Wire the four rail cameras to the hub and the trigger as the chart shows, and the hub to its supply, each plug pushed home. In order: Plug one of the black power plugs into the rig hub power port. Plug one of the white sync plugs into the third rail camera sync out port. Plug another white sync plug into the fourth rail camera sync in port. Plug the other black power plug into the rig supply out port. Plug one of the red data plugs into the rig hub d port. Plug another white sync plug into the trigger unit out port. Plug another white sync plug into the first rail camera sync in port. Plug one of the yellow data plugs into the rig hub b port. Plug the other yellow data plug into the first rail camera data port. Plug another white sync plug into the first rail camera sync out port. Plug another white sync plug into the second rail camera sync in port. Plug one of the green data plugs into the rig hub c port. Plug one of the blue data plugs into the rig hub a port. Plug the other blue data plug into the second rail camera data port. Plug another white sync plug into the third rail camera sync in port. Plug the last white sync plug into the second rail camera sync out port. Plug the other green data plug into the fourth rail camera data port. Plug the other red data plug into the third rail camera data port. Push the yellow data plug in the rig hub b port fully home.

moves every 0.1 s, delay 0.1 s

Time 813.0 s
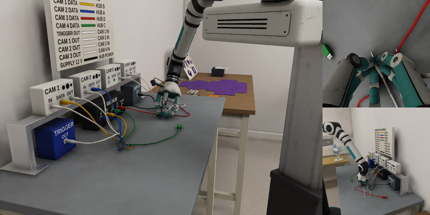C517 R504598543481584450530554579011t500487646i514494647m512506645r490507644l487494646e545469514

R502496497r505499499
Rl505502498
R501498499
hold
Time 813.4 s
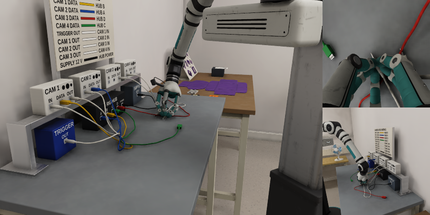C517 R504598542481584449530554579010t500489645i511495645m512508645r490510646l489496645e545468514

hold
hold
R510498494
R518497489
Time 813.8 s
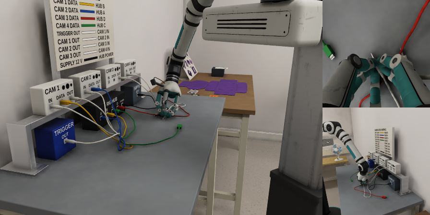C517 R504597542481584449530554579010t500489645i511495645m511508646r490510646l489496645e545468514

R522497487
R523497487
R523497488
R522498488
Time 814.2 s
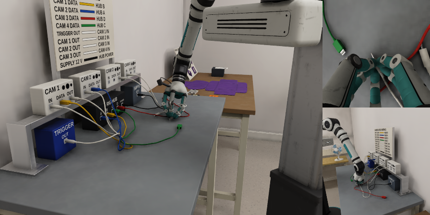C517 R512597537481584449530554579010t500489645i511495645m511509646r490510646l489496645e548461515

R523500488
R523501488
R523501487
R523501487
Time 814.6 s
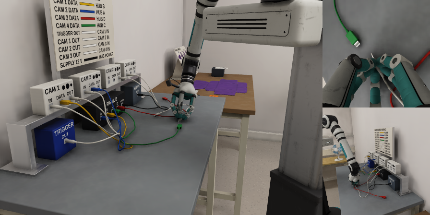C517 R521597532481584449530554579010t500489645i511495645m511509646r490510646l489496645e552456517

R523501489
R521501490m494498498
R512499492t500499500i499501499m496500498r504499498l501501498
R503497494t500497501i502500500m497502500r502501499l498500500
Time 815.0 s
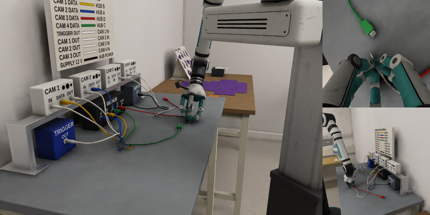C517 R531598528481584449530554579010t500489645i511495645m511509646r490510646l489496645e557453518

R499496496t500491502i507499502m501507501r499506501l492498502
R499495497t500495502i504500502m499504501r500503501l495499502
R499495496t500494501i506499501m500507500r499505500l494498501
R500494497t500493500i507498500m502509500r497507500l493497500
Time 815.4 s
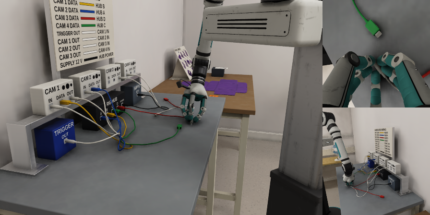C517 R531596526481584449530554579020t500483646i516495646m512513646r489514647l484495647e556451518

R501491498t500490500i509497500m505513500r494511499l491497500
R501489499502500500500t500499500i501499500m501503500r499501500l499499500
R500491496510500497500t500499500i502499500m501500500r499500500l498499500
R499494494519500493500t500498500i503499500m501500500r499501500l497499500
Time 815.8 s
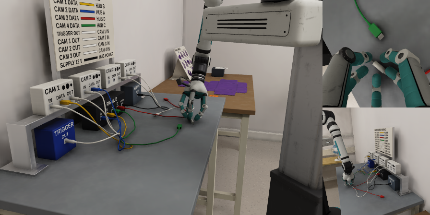C517 R531593525481585450530553579037t500475647i523493647m515523646r485522646l477493647e556447517

R499495495525500490500t500492500i508498500m504504500r496505500l492498500
R500496497526500490500t500492500i508497500m505505500r495506500l492498500
R501497498520500492500i506498500l494498500
R501498498513500495500
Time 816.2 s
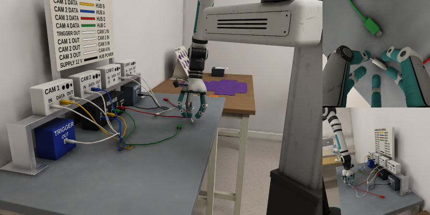C517 R531592525493598480535521591044t500470647i528491647m517524646r483524646l472491646e549433509

R501499499508500497500
R501499500505499499500
hold
R501500499501500500500
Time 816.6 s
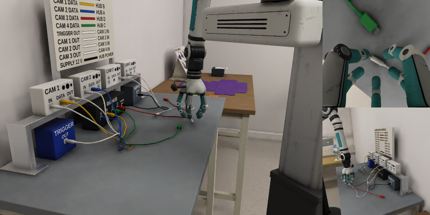C517 R531591525498600494535506593049t500468647i531490647m519526646r481526646l469490647e545430506

hold
hold
R502499500
hold
R502499500
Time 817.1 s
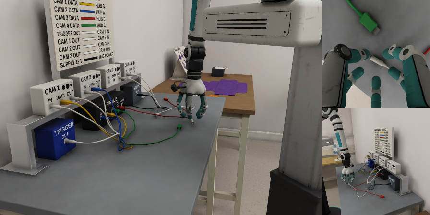C517 R531592525498600495535505594049t500468647i531490647m519526646r481526646l469490647e545430506

R503500500
hold
hold
hold
R493498510497509501500t500503500i497501500m498498500r502498500l503501500
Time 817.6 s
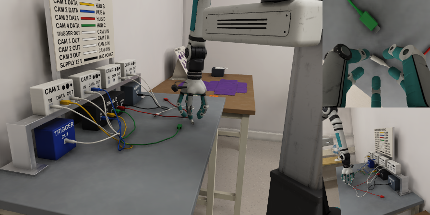C517 R532592525498600495535505594049t500468647i531490647m519526646r481526646l469490647e545430506

R486496521493518503500t500505500i494502500m496495500r504495500l506502500
R481495528492523505500t500505500i495502500m497497500r503496500l505502500
R478494530492525506500t500506500i495502500m497496500r503496500l505502500
R477495531492527507500t500507500i493502500m496495500r504495500l507502500
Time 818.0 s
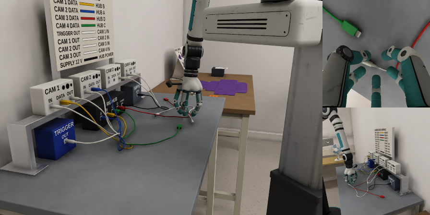C517 R526591532493599488554514583041t500472647i527491647m517523646r483523647l473491647e547433508

R476496533492529509500i494502500m494492500r506492500
R476498533493532510500t500507500i492502500m493491500r507491500l508502500
R476500531495533510500t500508500i491503500m493490500r507490500l509503500
R483510519497528508500t500506500i495502500m497495500r503495500l505502500
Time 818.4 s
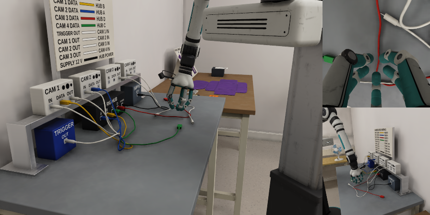C517 R515589546475595484581530550024t500479647i520493647m512516647r489516647l480493647e550440512

R492519507499521504500t500505500i494502500m497496500r503496500l506502500
R499518501500512502500t500502499i497501498m498497498r502497498l503501498
R501511500t500506496i490503494m493491494r507491494l510503494
R502507499t500503500i497501500m499499500r501499500l503501500
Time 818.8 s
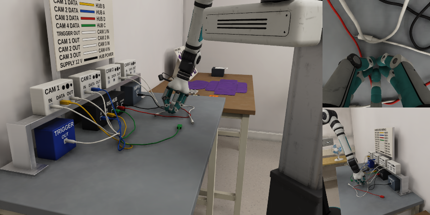C517 R509595552464593491590537522010t500486647i513496647m507510647r493510647l487496647e550446514

R501505497t500504498i494502497m496495496r504495496l506502497
R499502492t500509495i487505492m491488491r509488491l513505492
R495500485t500500501i499500500m500501500r500501500l501500500
R493499482t500502499i496502498m497497498r503496498l504502498
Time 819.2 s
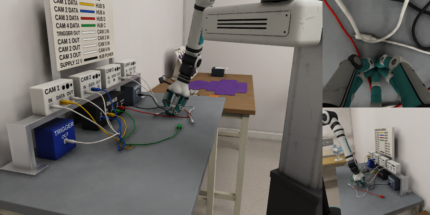C517 R509598550464593491590538521004t500489645i510496645m506508645r494508645l490496645e550448514

R493499482t500508496i488504493m493490493r508490493l512504493
R493499482t500501500i500501500m500501500r500501500l500501500
R493498482i501500501m500501501l499500501
R493498481r499501501
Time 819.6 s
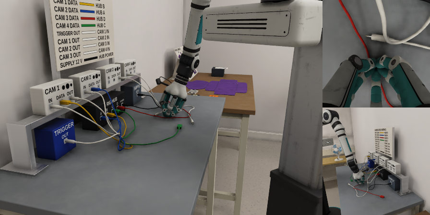C517 R506598543464593491590537522005t500489646i510496646m506508646r494508646l490496646e546446512

R494499480
R494499480
R493499480500500500500
R493500479
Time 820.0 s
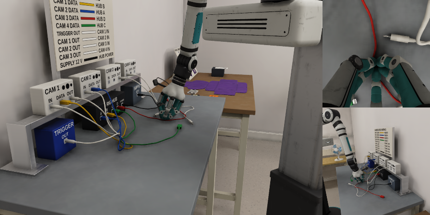C517 R502597535464593491590537522008t500488647i512496647m507510647r493510647l488496647e542444510

R494500481
R498494492500501500500
R502487505500503500500
R504483515500506501500
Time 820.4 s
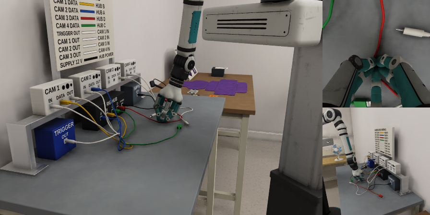C517 R500597528464593492591537521008t500488647i512496647m507510647r493510647l488496647e539441507

R504483518500509501500
R502486516500509500500
R500489512500507500500
R499493508500505500500
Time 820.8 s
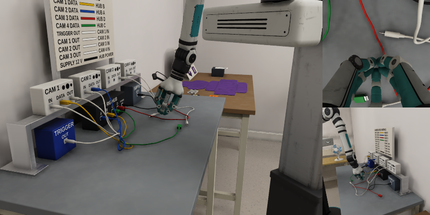C517 R501590535463593496592537511008t500488647i512496647m507510647r493510647l488496647e542437507

R500495505500504500500
hold
hold
hold
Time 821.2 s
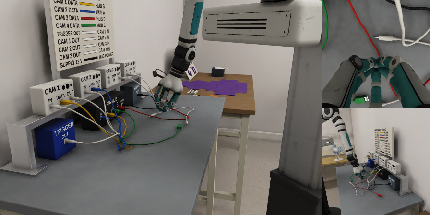C517 R500588538463593498593537505008t500488647i512496647m507510647r493510647l488496647e542435507

hold
hold
R500499499
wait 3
R490500502500509502500
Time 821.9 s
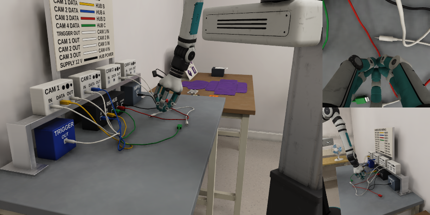C517 R500588537463593498593537505008t500488647i512496647m507510647r493510647l488496647e542435507

R479501504500518505500
R474502504501521506500
R474501505501521505500
R476503511501519504500
